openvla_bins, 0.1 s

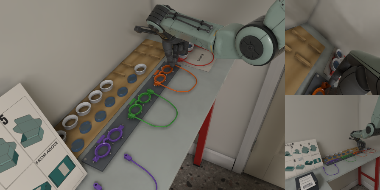R 124 -134 1126, 9 79 61, 52 -56 64, 1, tips 19 42 149, 22 69 150, 8 54 76, -14 52 67. Base. Camera 1428, 0 -75 -66

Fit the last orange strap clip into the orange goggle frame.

128 128 128 128 128 128 3 128 127 128 128 129 128 128 128 128 128 128 128 128 128 128
